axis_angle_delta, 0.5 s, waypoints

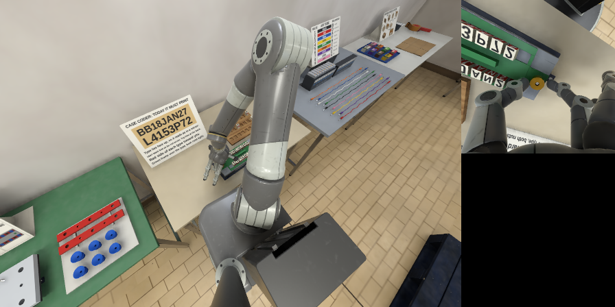R 390 -39 73, 0 0 -100, -51 86 0, 34, tips 0 -30 176, 30 120 161, 0 28 178, -30 120 161. Base. Camera 0 122 873, 46 -26 -85, -50 -87 0

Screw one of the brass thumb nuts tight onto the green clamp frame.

position: -0.1 -0.1 0.0; rotation: 0.00 0.00 1.00 54.7; gripper: 3.4; thumb: 0.0 0.0 0.0; index: 0.0 0.4 -0.3; middle: 0.0 0.0 0.0; ring: 0.0 0.5 -0.4
base: 0.0 0.0 0.0
